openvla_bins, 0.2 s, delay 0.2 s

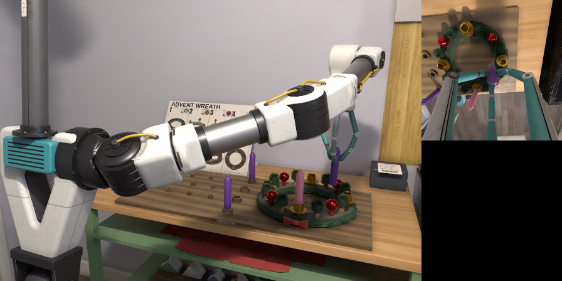R 375 51 1114, 0 97 25, 54 22 -81, 16, tips 0 -14 199, 13 8 199, -12 7 199. Base. Camera 1371, -1 -97 -25

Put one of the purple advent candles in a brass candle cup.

131 133 128 128 128 128 2 128 128 128 127 128 128 128 128 128 128 128 128
